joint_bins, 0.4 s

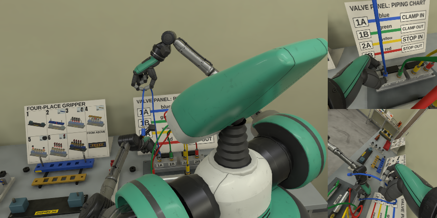R joints 95 25 -49 71 88 -94 -12, 546 -79 1284, -3 2 -100, 52 85 0, 0, tips 19 44 107, 20 59 108, 6 45 63, -10 43 56, -22 42 51. L joints 56 10 -54 70 60 -54 29, 560 -114 957, -24 -48 -84, -91 41 2, 2, tips 16 -34 124, 20 -57 126, 7 -45 62, -10 -43 56, -22 -42 51. Torso joints 324. Base. Camera -285 346 1673, 76 -46 -45, -54 -84 -6

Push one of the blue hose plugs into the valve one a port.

128 128 128 127 128 128 127 0 128 128 128 128 128 128 128 128 128 128 128 128 128 128 128 127 128 127 125 129 131 125 0 129 128 128 128 129 127 128 128 128 128 128 128 128 128 128 128 128 128 128
